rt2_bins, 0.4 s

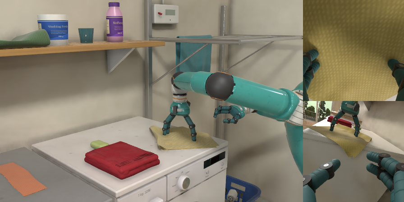R 468 85 881, 20 97 -10, 93 -16 34, 45, tips 0 -32 145, 12 30 146, -12 30 146. L 476 389 867, 0 -1 -100, -99 -15 0, 121, tips 0 70 146, 12 -68 147, -12 -68 146. Camera -362 1394 1317, 69 -69 -23, -71 -71 0

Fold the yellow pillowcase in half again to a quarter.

0 128 128 128 128 128 128 163 128 128 128 128 128 128 128 128 128 123 145 128 129 128 170 13 128 128 128 128 128 128 128 128 128
